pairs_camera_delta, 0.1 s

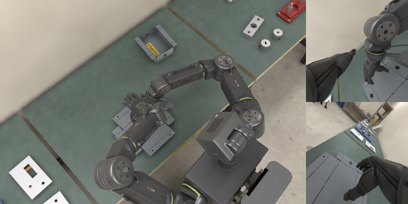R -39 69 1660, 1 46 89, -82 51 -25, 73, tips 13 -4 104, 18 81 105, 3 83 105, -10 83 102, -24 83 89. L -44 41 1521, -3 41 91, 58 75 -32, 25, tips 46 -87 62, 22 -121 81, 3 -128 86, -15 -122 82, -34 -103 71. Base. Camera 2469, -1 -46 -89

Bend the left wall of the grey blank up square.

R: position x=+0 y=+4 z=+10 rotation rx=+0.0 ry=-0.1 rz=+0.0 grip=-16 thumb thumb_x=+0 thumb_y=+10 thumb_z=+1 index index_x=+0 index_y=-4 index_z=+1 middle middle_x=+0 middle_y=-2 middle_z=+0 ring ring_x=+0 ring_y=-1 ring_z=+0 little little_x=+0 little_y=-1 little_z=+1 | L: position x=-30 y=+47 z=+20 rotation rx=+2.3 ry=+3.6 rz=+11.3 grip=-1 thumb thumb_x=+1 thumb_y=+0 thumb_z=+0 index index_x=+0 index_y=-1 index_z=-1 middle middle_x=+0 middle_y=+0 middle_z=+0 ring ring_x=-1 ring_y=+1 ring_z=+0 little little_x=+0 little_y=+0 little_z=+0 | base forward=+0 left=+0 turn_left=+0.0
